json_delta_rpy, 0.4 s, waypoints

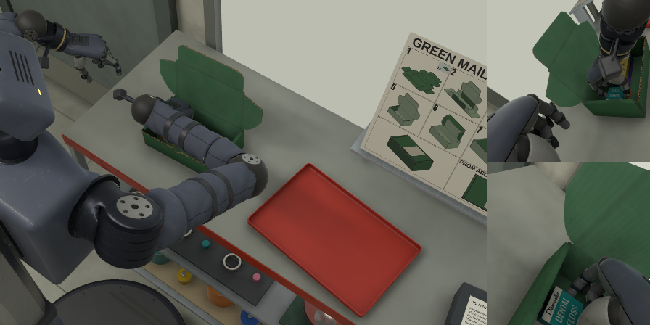R 494 63 34, 0 0 -100, 100 6 0, 27, tips 16 17 124, 15 74 125, 6 45 62, -10 43 56, -22 42 51. L 445 243 170, 12 -12 -99, -69 70 -17, 41, tips 15 -9 125, 15 -85 125, 6 -44 74, -10 -40 66, -21 -39 59. Base. Camera -230 -676 1370, 46 32 -83, 58 -81 1

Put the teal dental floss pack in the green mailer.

{"right": {"position": {"x": 0.1, "y": 0.1, "z": 0.2}, "grip": 0.39, "thumb": {"thumb_x": 0.0, "thumb_y": -8.5, "thumb_z": -0.1}, "index": {"index_x": 0.1, "index_y": 9.6, "index_z": -0.1}, "middle": {"middle_x": 0.0, "middle_y": -1.0, "middle_z": 5.0}, "ring": {"ring_x": 0.0, "ring_y": -2.0, "ring_z": 3.0}, "little": {"little_x": 0.0, "little_y": -2.0, "little_z": 4.0}}, "left": {"position": {"x": -0.1, "y": -0.1, "z": 0.0}, "thumb": {"thumb_x": 0.1, "thumb_y": 0.1, "thumb_z": 0.0}, "index": {"index_x": 0.0, "index_y": -0.2, "index_z": 0.0}, "middle": {"middle_x": -0.2, "middle_y": 0.1, "middle_z": 0.1}, "ring": {"ring_x": -0.5, "ring_y": 0.0, "ring_z": -0.1}, "little": {"little_x": 0.3, "little_y": -0.3, "little_z": 0.4}}}
